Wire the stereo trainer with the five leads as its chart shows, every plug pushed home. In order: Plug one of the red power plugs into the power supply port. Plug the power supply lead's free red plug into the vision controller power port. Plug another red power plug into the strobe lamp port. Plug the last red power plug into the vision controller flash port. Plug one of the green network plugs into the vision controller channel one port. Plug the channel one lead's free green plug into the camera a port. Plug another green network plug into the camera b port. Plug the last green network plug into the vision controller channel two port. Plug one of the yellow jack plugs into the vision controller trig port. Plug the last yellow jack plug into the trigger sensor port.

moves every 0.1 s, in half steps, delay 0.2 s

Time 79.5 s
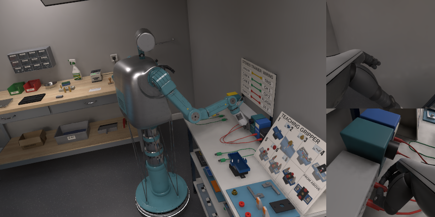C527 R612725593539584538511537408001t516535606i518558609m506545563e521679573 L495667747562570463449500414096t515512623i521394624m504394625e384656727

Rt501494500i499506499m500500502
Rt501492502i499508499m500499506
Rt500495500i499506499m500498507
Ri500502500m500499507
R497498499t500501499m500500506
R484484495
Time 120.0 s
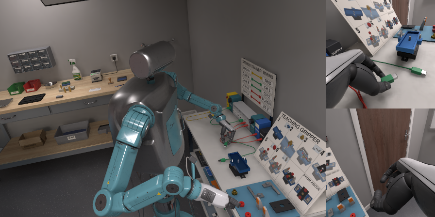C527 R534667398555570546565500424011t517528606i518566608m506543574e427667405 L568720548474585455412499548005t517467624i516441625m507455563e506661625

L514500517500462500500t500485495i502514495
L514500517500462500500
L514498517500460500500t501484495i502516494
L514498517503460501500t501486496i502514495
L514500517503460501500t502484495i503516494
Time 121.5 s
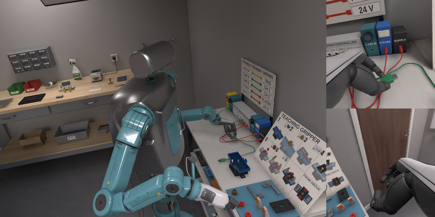C527 R534667398555570546565500424011t517528606i518566608m506543574e427667405 L582719561526586456416498446005t516467624i516441625m507454562e479685593

L515498515502462499500t501486496i502515495e522506490
L515500515500460500500t501486495e527506492
L515500515501460502500i502514495e534506495
L517498514502462499500e539504496
L517500514502462499500e540504489
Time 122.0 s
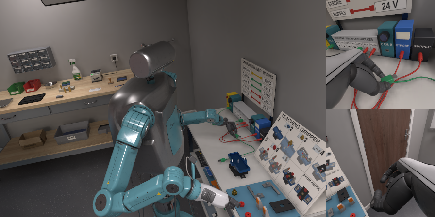C527 R534667398555570546565500424011t517528606i518566608m506543574e427667405 L587719566540586470443498418005t517467624i516441626m507454562e485688585

L517500514500462500500e542504486
L517500514501462502500e544504480
L517500514501462502500e549500484
L517498514500460500500e549500482
L517498514500462500500e551496485
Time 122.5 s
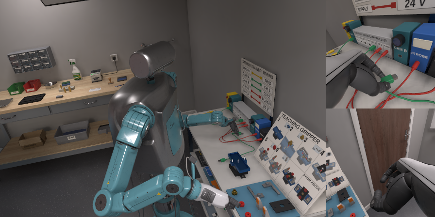C527 R534667398555570546565500424011t517528606i518566608m506543574e427667405 L591719570548587485471499404005t517467624i516441626m507454562e493689583

L517500514501462502500e552496482
L518498515503462501500e549496473
L519500514500464500500
L525504511500470500500
L528508509501480502500
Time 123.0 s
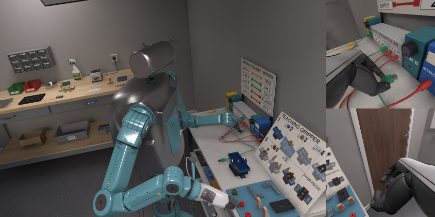C527 R534667398555570546565500424011t517528606i518566608m506543574e427667405 L596718574550587503506500400005t517467624i516441626m507454562e506689577

L534512508
L528512505500498500500
L514506504
L503500501
hold
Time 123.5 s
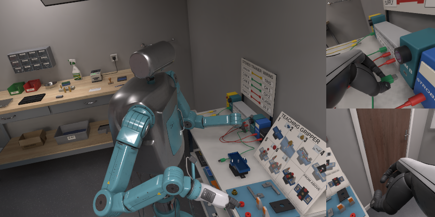C527 R534667398555570546565500424011t517528606i518566608m506543574e427667405 L603721577549587509519500402005t517467624i516441626m507454562e516686571

hold
L512500500504500500500
L522500502506500499500
L524500502506502499500
L520500503
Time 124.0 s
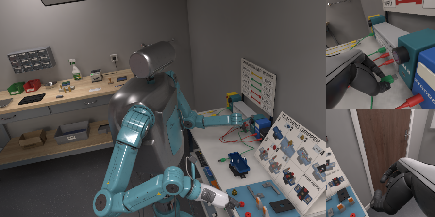C527 R534667398555570546565500424011t517528606i518566608m506543574e427667405 L605721577549586511519502402005t517467624i516441626m507454562e518686571

L515500503
L513500502
L513500502
L510500501
L508500502t502483495i503518493
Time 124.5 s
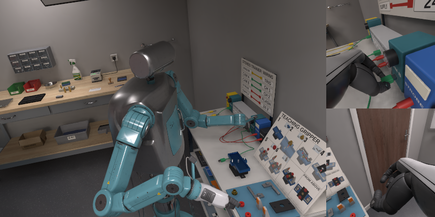C527 R534667398555570546565500424011t517528606i518566608m506543574e427667405 L609721577549586512518504402005t516467624i516441626m507454562e521685570

Lt503480493i504521491
Lt504477492i505524490
Lt504474490i505526488
Lt504471488i506528486
L504500500t504470487i506529485
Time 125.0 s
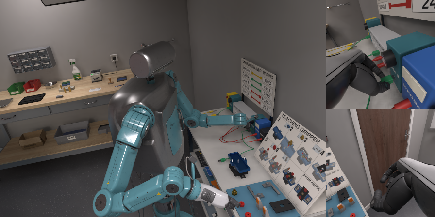C527 R534667397555570546565500424011t517528606i518566608m506543574e427667405 L610721578549586512518504402004t516467624i516441625m507454562e522684570

L510500497
L517500493
L521500493
L523500492
L524500494t505473488i506531485
L522500494
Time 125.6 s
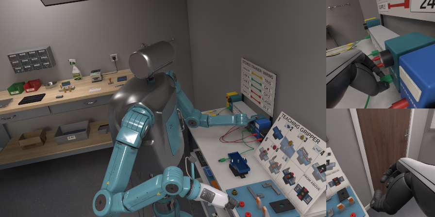C527 R533667398555570546565500424011t517528606i518566608m506543574e427667405 L611721577548587513519504402003t514465624i515440626m507454563e524683568

L520500495t505473488
hold
hold
hold
L508500498
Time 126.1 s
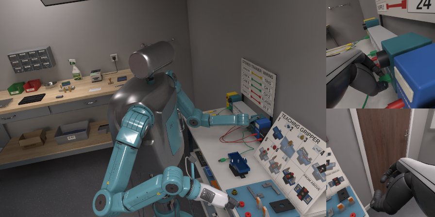C527 R533667398555570546565500424011t517528606i518566608m506543574e427667405 L612721577548587513519504402002t513463623i515438626m507454563e525682568

L502500499
L498500501
L494500501
L494500501
Lt504476490i505529487
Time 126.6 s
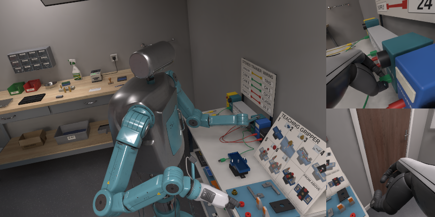C527 R534667398555570546565500424011t517528606i518566608m506543574e427667405 L612721577549586512518504402003t514464623i516439626m507454563e524683569

Lt504474489i506530486
Lt504472488i506532485
hold
L498500501t504472487i506531485
L500500500
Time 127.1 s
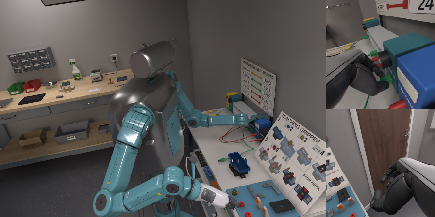C527 R534667398555570546565500424011t517528606i518566608m506543574e427667405 L612721577550586512518504402003t515465624i515440626m507454562e523683569

L501500502t502485495i503516494
Lt501500500i499500500
Lt500501500i499499500
L500502500t500501500i499499500
Lt501501500i500498500
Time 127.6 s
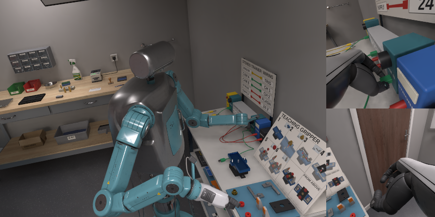C527 R534667397555570546565500424011t517528606i518566608m506543574e427667405 L612721578549586512518504402005t514466624i515439626m507454562e523683569

Lt501502500i500498500
L500500500t501506500i500494499m500502503
Li500496499m500501503
Lt500504500m500500506
Lt500501500m500500504
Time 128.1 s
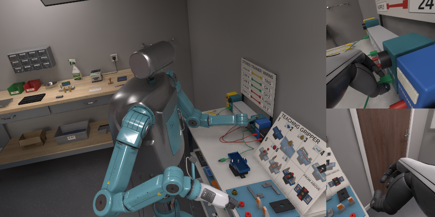C527 R534667398555570546565500424011t517528606i518566608m506543574e427667405 L612721578549586512518504402011t515471624i515434626m507456564e523683569

L492492498i500501500m500503505
L476478495m499502505e485506511
L464466493500502500500
L458460491501506502500
L462468489501514502500m500499502
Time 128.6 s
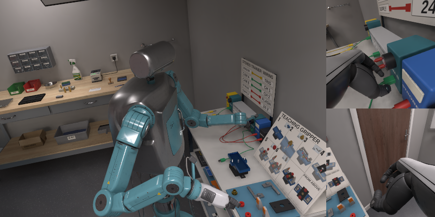C527 R534667397555570546565500424011t517528606i518566608m506543574e427667405 L609718577549586512518504402013t515473624i515433625m506458571e522684570

L474484487500524500500
L482496485500532500500
L488500484500538500500m500499501
L491502484500538500500
L491502484498538501500e474498547
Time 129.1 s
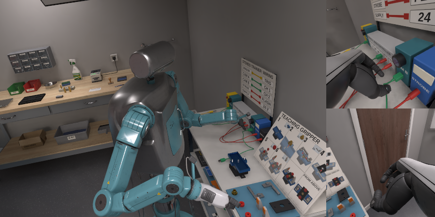C527 R534667398555570546565500424011t517528606i518566608m506543574e427667405 L601712573550586502498504400013t515473624i515433625m506457574e512687576

L491502484498538501500
L491502484498538501500
L491504484498538501500
L493502483498538501500
L493502483500538500500
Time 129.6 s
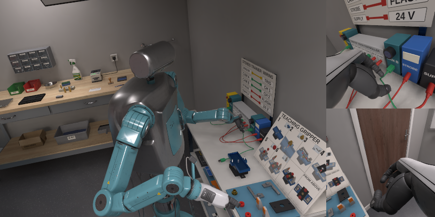C527 R534667398555570546565500424011t517528606i518566608m506543574e427667405 L598713568547587482460503408013t515473624i515433625m506456574e504686590

L493502483500538500500e488480552
L491504484498538501500
L494502485498538501500
L493502483498538501500
L493502483498538501500
